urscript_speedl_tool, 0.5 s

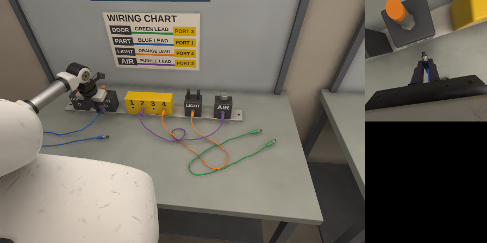R -382 691 795, 4 98 20, 98 0 -21, 13. Base. Camera 762, -2 70 72, 100 3 0

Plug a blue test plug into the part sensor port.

speedl(in_tool([0.014, 0.001, 0.026, 0.02, 0.00, -0.08]), a=5)
rq_move(255)
set_base([0.000, 0.000, 0.000])
